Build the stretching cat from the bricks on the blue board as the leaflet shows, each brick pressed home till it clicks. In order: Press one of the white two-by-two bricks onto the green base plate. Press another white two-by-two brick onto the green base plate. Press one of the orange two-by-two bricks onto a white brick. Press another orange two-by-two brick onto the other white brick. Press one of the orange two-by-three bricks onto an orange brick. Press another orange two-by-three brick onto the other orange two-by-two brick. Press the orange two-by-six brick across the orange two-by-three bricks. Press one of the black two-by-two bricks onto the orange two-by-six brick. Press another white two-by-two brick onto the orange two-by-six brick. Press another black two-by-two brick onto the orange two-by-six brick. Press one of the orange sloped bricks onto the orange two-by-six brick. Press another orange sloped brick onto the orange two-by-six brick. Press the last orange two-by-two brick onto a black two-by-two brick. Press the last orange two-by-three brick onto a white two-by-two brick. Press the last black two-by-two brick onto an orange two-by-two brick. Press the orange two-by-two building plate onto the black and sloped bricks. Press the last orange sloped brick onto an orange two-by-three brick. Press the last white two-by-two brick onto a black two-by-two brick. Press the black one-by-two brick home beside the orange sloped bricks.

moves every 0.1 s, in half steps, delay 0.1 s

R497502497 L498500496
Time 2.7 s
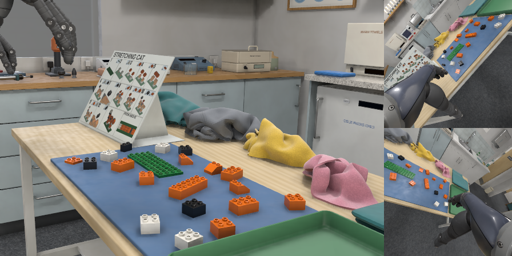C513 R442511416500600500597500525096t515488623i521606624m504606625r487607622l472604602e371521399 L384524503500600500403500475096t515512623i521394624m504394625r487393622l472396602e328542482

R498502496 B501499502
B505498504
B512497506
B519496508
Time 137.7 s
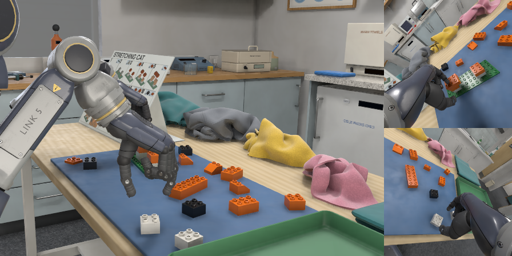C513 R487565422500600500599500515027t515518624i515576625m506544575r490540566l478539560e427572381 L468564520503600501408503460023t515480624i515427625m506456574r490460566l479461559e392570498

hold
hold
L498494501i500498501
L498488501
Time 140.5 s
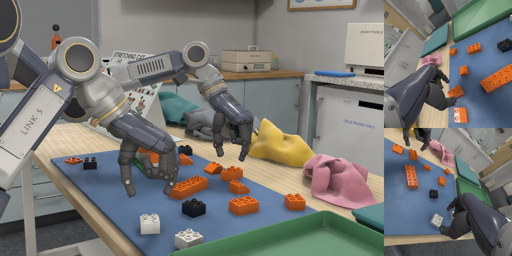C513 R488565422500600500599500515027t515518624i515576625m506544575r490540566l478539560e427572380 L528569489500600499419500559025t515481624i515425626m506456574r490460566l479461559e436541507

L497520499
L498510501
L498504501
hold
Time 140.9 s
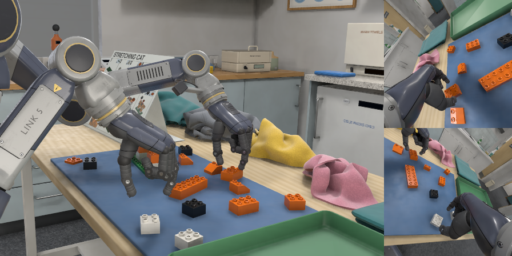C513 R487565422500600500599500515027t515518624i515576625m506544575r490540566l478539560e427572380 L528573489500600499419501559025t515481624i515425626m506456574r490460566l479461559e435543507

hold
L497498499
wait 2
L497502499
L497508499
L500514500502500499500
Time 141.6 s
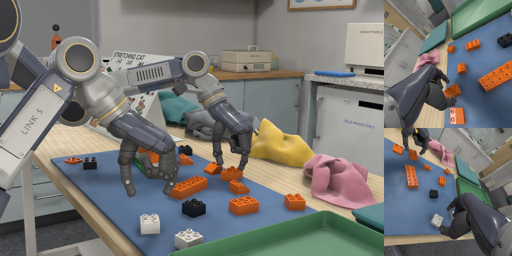C513 R488565422500600500599500515027t515518624i515576625m506544575r490540566l478539560e427572380 L528574489500600499419501559025t515481624i515425626m506456574r490460566l479461559e434543506

L500518500
L499516498
L500512500
L498508501
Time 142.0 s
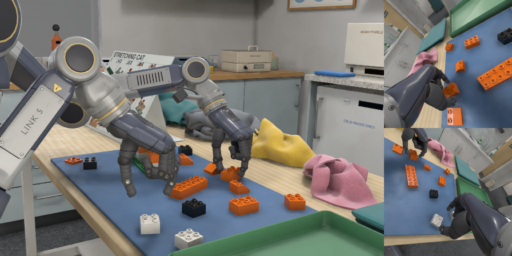C513 R488565422500600500599500515027t515518624i515576625m506544575r490540566l478539560e427572380 L528577489500600500419500559025t515481624i515425626m506456574r490460566l479461559e434544506

L496506502
hold
L497500499
Lt500495500i500506500
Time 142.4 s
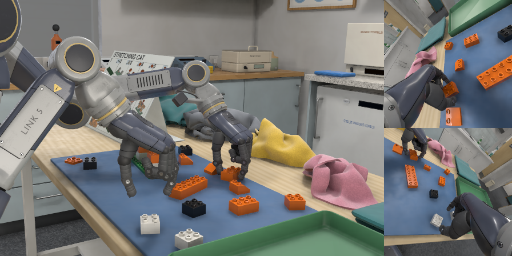C513 R487565422500600500599500515027t515518624i515576625m506544575r490540566l478539560e427572380 L528579490501600500419501559025t515481624i515425626m506456574r490460566l479461559e434545506

Lt500488500i500514500
Lt500488500i501514500
Lt500494500i500504499
L498500501t501496498i501507497m500500499
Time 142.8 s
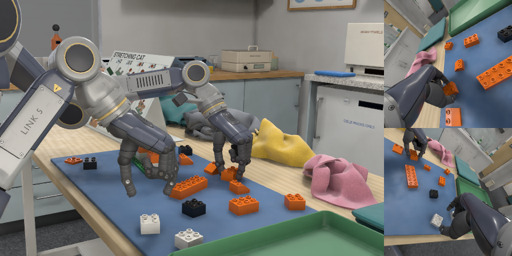C513 R487565422500600500599500515027t515518624i515576625m506544575r490540566l478539560e427572380 L528579489501600500419501559016t515475625i515433627m506456574r490460566l479461559e434545506

Lt501491497i501511496m500500497r500500497l501499498
hold
Li501509498m500500497r500500497l501500497
Lm500500497r500500497l500500498
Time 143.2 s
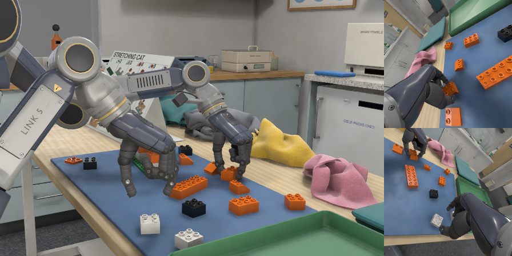C513 R488565422500600500599500515027t515518624i515576625m506544575r490540566l478539560e427572380 L528579489501600500419500559016t515476625i515434625m506456571r491460563l479460557e434545506

hold
Lt500491498m500500497r500500497l500500498
L497496499
L498482501m500500497r500500497l500499498
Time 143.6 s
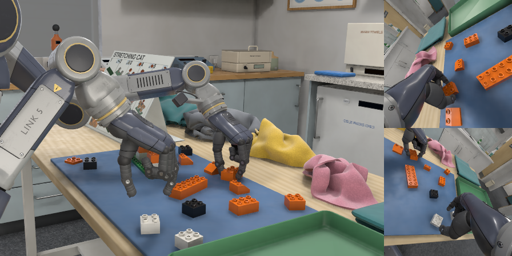C513 R488565422500600500599500515027t515518624i515576625m506544575r490540566l478539560e427572380 L528579489501600500419501559016t515475624i515433626m506456568r491460560l479461555e434545506

L498466501
L498446501m500500497r499499498l500499498
L495436502500498500500
L481444506500492500500e497494517
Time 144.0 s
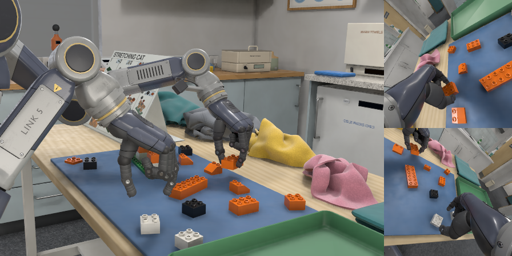C513 R488565422500600500599500515027t515518624i515576625m506544575r490540566l478539560e427572380 L528570490501600500419501558016t515475624i515433626m506456564r490460557l479459552e435543507

L469460509500484500500m500499498r500498499l500499499
L460478509500474500500
L456490509500470500500
L452494511500468500500
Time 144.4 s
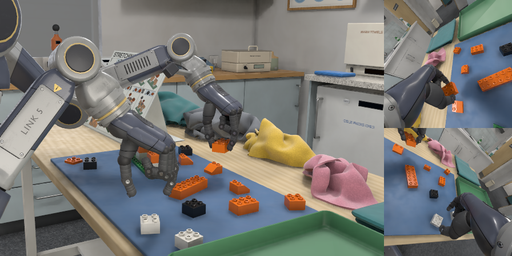C513 R487565422500600500599500515027t515518624i515576625m506544575r490540566l478539560e427572380 L521563492501600500411501545016t515475624i515433626m506455562r490458556l478458551e431545509

L448496512500468500500
L448498512500468500500
L449500514499468503500
L451500513499468503500
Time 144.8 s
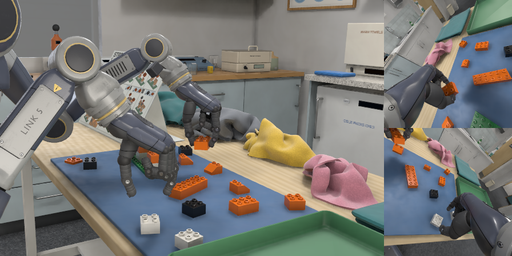C513 R487565422500600500599500515027t515518624i515576625m506544575r490540566l478539560e427572380 L510562494502600500402502522016t515475624i515433626m506455562r490458556l478458551e422554508

L453500512500468500500
L450500511500468500500
L448500510501468502500
L448500512501468502500
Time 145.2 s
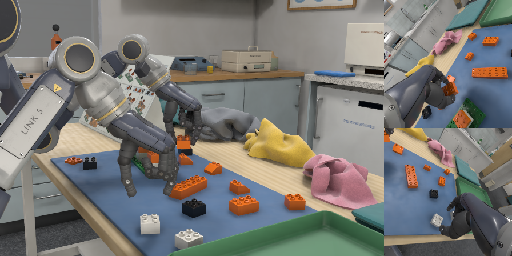C513 R487565422500600500599500515027t515518624i515576625m506544575r490540566l478539560e427572380 L499563497501600500400501496016t515475624i515433626m506455562r490458556l478458551e414560506

L448502512500468500500
L456502509500470500500
L466500507501472502500
L474500505501476502500
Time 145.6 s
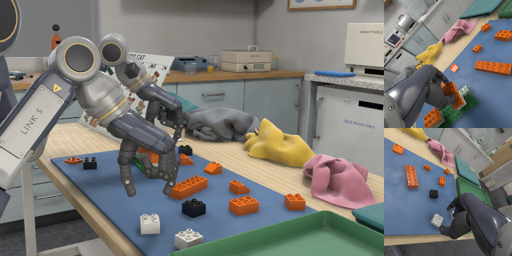C513 R487565422500600500599500515027t515518624i515576625m506544575r490540566l478539560e427572381 L489563500502600500404502472016t515475624i515433626m506455562r490458556l478458551e407565502

L480500505500482500500
L480506505
L479510503501498502500
L487510501
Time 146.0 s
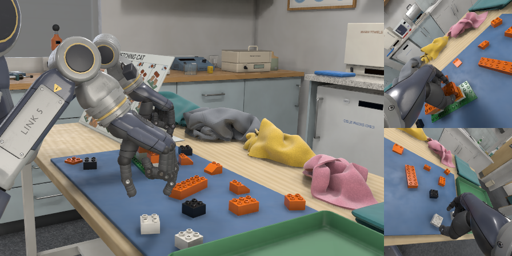C513 R488565422500600500599500515027t515518624i515576625m506544575r490540566l478539560e427572381 L485564501501600500408501462016t515475624i515433626m506455562r490458556l478458551e404566500

L496506502
L498504501
L497504499
hold
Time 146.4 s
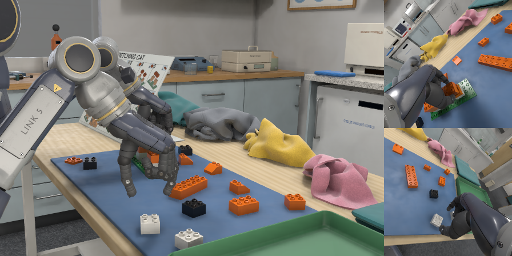C513 R488565422500600500599500515027t515518624i515576625m506544575r490540566l478539560e427572381 L484566501501600500408501462016t515475624i515433626m506455562r490458556l478458551e403567499

hold
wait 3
L500502500
L502506499500498500500
hold
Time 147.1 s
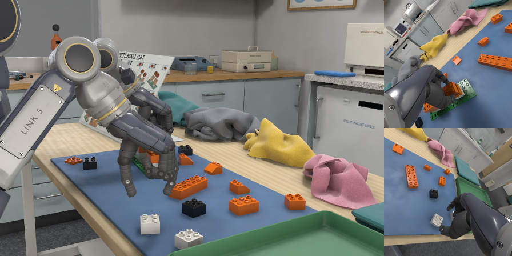C513 R487565422500600500599500515027t515518624i515576625m506544575r490540566l478539560e427572381 L484566501501600500408501462016t515475624i515433626m506455562r490458556l478458551e402567499

hold
L497502499
L499504498
L500504500
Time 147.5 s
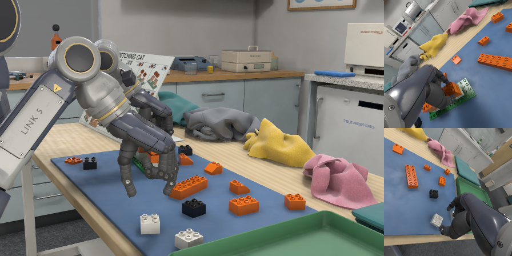C513 R487565422500600500599500515027t515518624i515576625m506544575r490540566l478539560e427572381 L484567501500600500408501461016t515475624i515433626m506455562r490458556l478458551e402568498

L500504500
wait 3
L499504498
hold
hold
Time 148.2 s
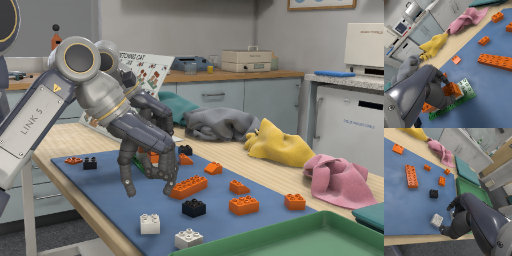C513 R487565422500600500599500515027t515518624i515576625m506544575r490540566l478539560e427572381 L484568501501600500408501461016t514476624i515434625m506455562r490458556l478458551e402568498

Lt501493499i501506499
Lt500498500i500502500
Lt500501500i500499500
Lt500502500i500498500
Lt500503500i500497500
Lt500504500i500496500
Li500495500m500501505r500500503l501502502
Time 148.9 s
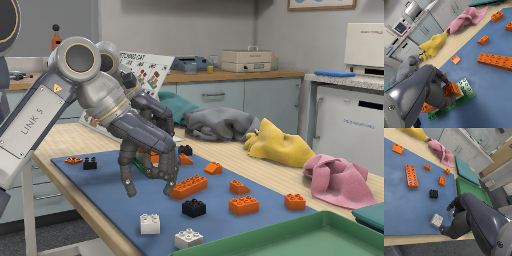C513 R488565422500600500599500515027t515518624i515576625m506544575r490540566l478539560e427572381 L484568501500600500408500461020t514478625i515431626m506455562r490458556l478458551e401568498

Lt501501500m500502507r500501504l501503503
Lm500502508r500502507l500502505
Lm500500506
Lm500499505r500501504l500500503
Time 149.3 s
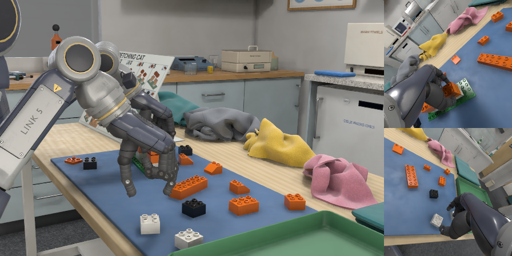C513 R487565422500600500599500515027t515518624i515576625m506544575r490540566l478539560e427572381 L484568501501600500408501461024t515481625i515426626m506457569r490459561l479461555e401568498

L497492499m500500502r500500502
L496484500m500500502r500500502l501500502
L498474501
L498470501l500500502
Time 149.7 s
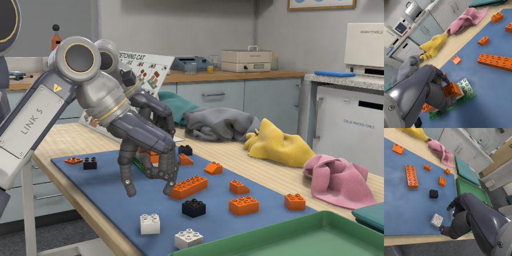C513 R487565422500600500599500515027t515518624i515576625m506544575r490540566l478539560e427572381 L484567501501600500408501461024t515481625i515426626m506457573r490460565l479461558e402567498

L489472496
L478478490
L475488489
L476498491
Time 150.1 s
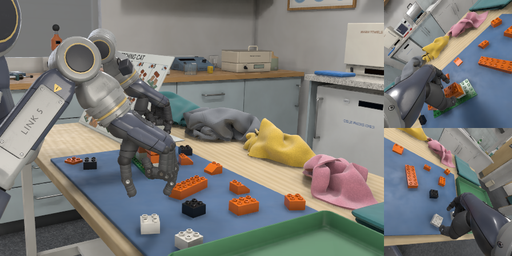C513 R488565422500600500599500515027t515518624i515576625m506544575r490540566l478539560e427572381 L482561500501600500408501461024t515481625i515426626m506457574r490460566l479461560e405566500

L481502491
L486500493
L491498495
hold
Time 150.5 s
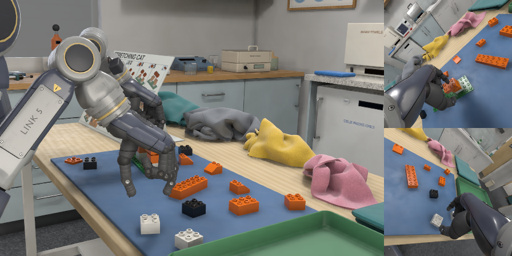C513 R487565422500600500599500515027t515518624i515576625m506544575r490540566l478539560e427572381 L478561498501600500408501461024t515481625i515426626m506457574r490460566l479461560e403567498

hold
hold
L497500497
L494500496
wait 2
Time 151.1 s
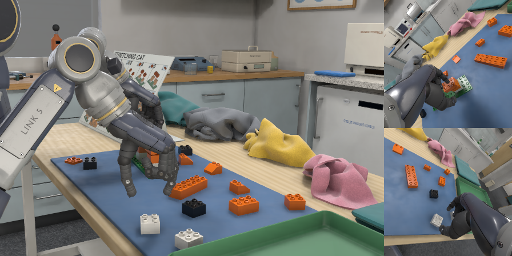C513 R487565422500600500599500515027t515518624i515576625m506544575r490540566l478539560e427572381 L477561498501600500408501461024t515481625i515426626m506457574r490460566l479461560e402568498

hold
L498502501
L498508501
L497512499
L497512499
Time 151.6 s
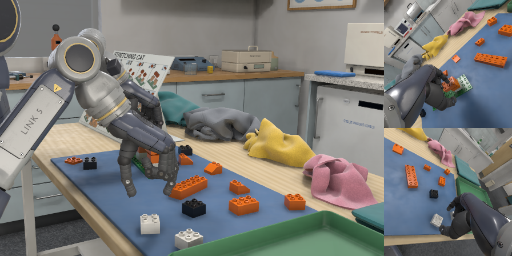C513 R487565422500600500599500515027t515518624i515576625m506544575r490540566l478539560e427572381 L477562498500600500408501461024t515481625i515426626m506457574r490460566l479461560e401568498

L497512499
L499512498
L497514499
L497516499
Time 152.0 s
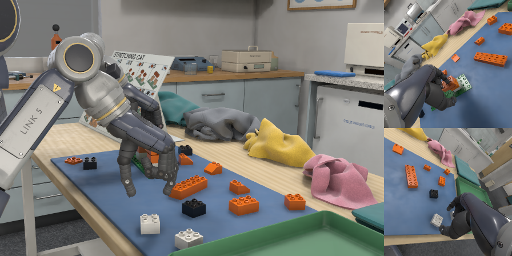C513 R487565422500600500599500515027t515518624i515576625m506544575r490540566l478539560e427572381 L477564498502600500408502461024t515481625i515427625m506457574r490460566l479461560e399569496

Li500499500
L497514499
L497516499
hold
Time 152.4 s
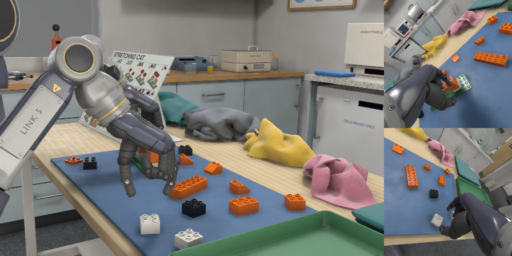C513 R487565422500600500599500515027t515518624i515576625m506544575r490540566l478539560e427572381 L477564498503600501408503461024t515481625i515427625m506457574r490460566l479461560e398569496

L497516497
Li500498501
hold
Li501497501
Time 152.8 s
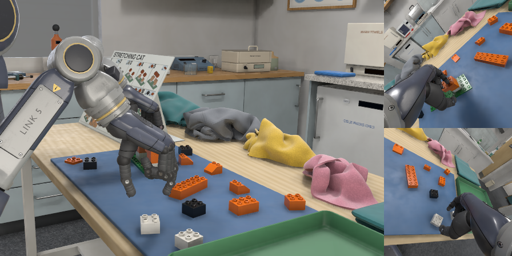C513 R487565422500600500599500515027t515518624i515576625m506544575r490540566l478539560e427572381 L477564498503600501408503461024t515481625i515427625m506457574r490460566l479461560e398569496

hold
L500498500499500503500
L497494497498500505500
L499488494
L505478487i499501500
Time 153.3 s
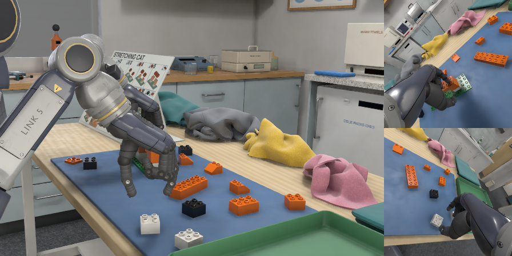C513 R488565422500600500599500515027t515518624i515576625m506544575r490540566l478539560e427572381 L477564498501600500408501461025t515481625i516425626m506457574r490460566l479461560e399569496

L510478483500506500500
L512486482500514500500
L515492480500522500500i500501500
L518496477500528500500
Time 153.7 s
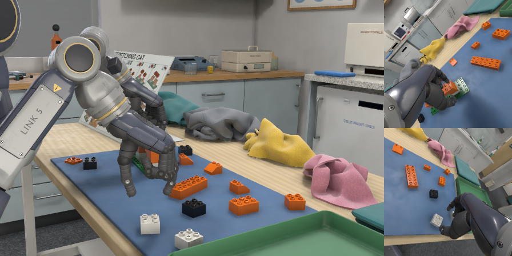C513 R487565422500600500599500515027t515518624i515576625m506544575r490540566l478539560e427572381 L480560494501600500405501468025t515481625i515425626m506457574r490460566l479461560e404567498

L521498473500532500500
L524498470500532500500
L527496468500532500500
L527498468500532500500
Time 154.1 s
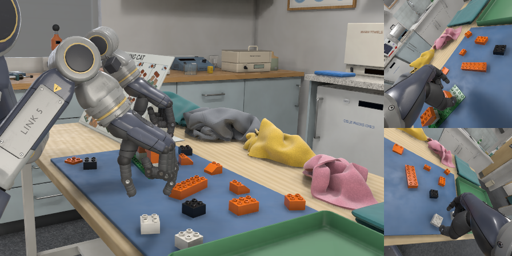C513 R487565422500600500599500515027t515518624i515576625m506544575r490540566l478539560e427572381 L485560488500600500400500491024t515481625i515426626m506457574r490460566l479461560e408565500

L527498468499532498500
L525498467499532498500
L525496469500532500500t500501500i500499500
L526496471500532500500
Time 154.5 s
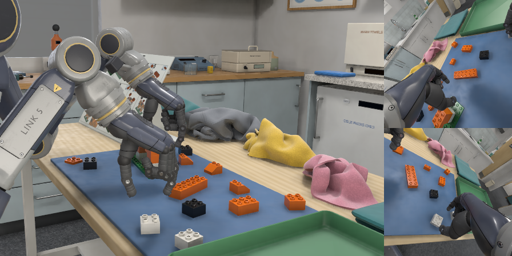C513 R487565422500600500599500515027t515518624i515576625m506544575r490540566l478539560e427572381 L492559481500600501401500516024t515481625i515426626m506457574r490460566l479461560e413562502

L528498470499530498500
L525500469499530498500
L524500470500532500500
L521502473500532500500
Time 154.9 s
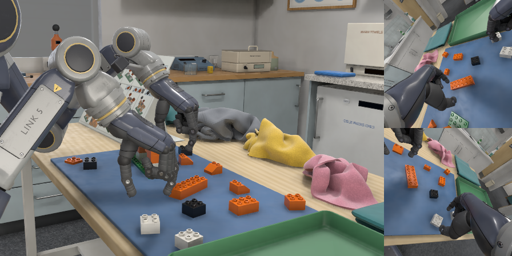C513 R488565422500600500599500515027t515518624i515576625m506544575r490540566l478539560e427572381 L498559474500600501408500540026t515481625i515425626m506457574r490460566l479461560e419559503

L518508477497528499500
L516518477497524499500
L514530483500516500500
L510542489
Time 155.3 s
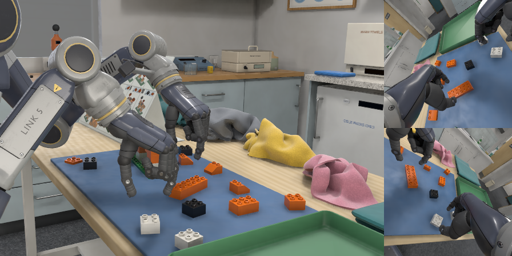C513 R488565422500600500599500515027t515518624i515576625m506544575r490540566l478539560e427572380 L503562469500600500418500558026t515481625i515425626m506457574r490460566l479461560e423556503

L504544494
L500536496499500498500
L499524498
L498514501
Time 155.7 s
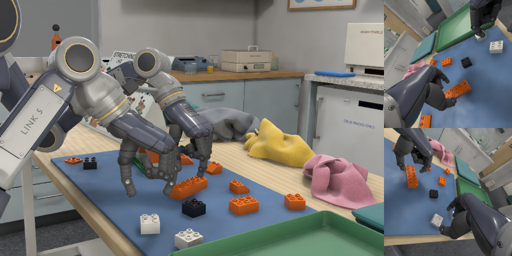C513 R487565422500600500599500515027t515518624i515576625m506544575r490540566l478539560e427572380 L504571467500600500419500559026t515481625i515425626m506457574r490460566l479461560e420558501

L498508501
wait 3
L498498501
hold
hold
L497504499
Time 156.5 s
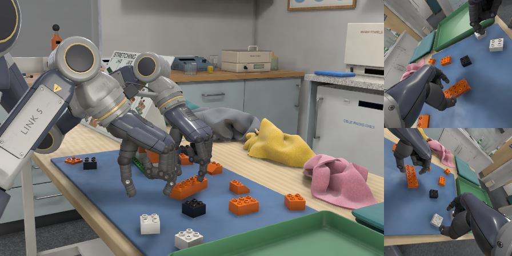C513 R488565422500600500599500515027t515518624i515576625m506544575r490540566l478539560e427572380 L504573468500600500419500559026t515481625i515425626m506457574r490460566l479461560e419559501

L497510499
L496514502
L496518502
L496520502
